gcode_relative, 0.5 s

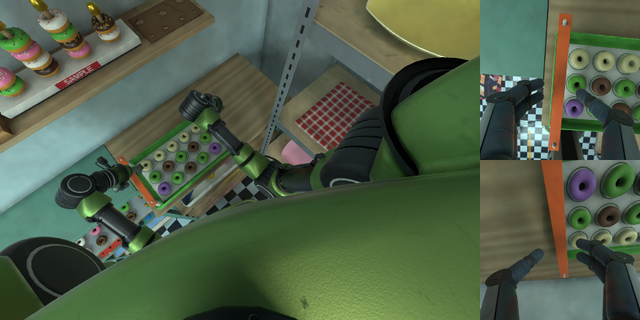R 538 -67 131, 24 9 -97, -34 94 0, 49, tips 0 -33 145, 12 32 146, -12 32 146. L 404 304 130, 24 9 -97, 34 -94 0, 48, tips 0 33 145, 12 -32 147, -12 -32 147. Base. Camera 82 -19 848, 31 -12 -94, -37 -93 0

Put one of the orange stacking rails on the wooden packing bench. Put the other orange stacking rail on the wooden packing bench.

T1 G91 G1 X-1.4 Y0.2 Z-25.2 A0.0 B0.0 C0.0 S20.1
T1 M100 (thumb) 0.0 8.8 0.0
T1 M100 (index) 0.0 -9.0 0.1
T1 M100 (middle) 0.0 -9.0 0.1
T2 G91 G1 X-0.5 Y-0.1 Z-26.2 A0.0 B0.0 C0.0 S15.0
T2 M100 (thumb) 0.0 -12.7 -0.9
T2 M100 (index) 0.0 12.2 -0.9
T2 M100 (middle) 0.0 12.2 -0.9
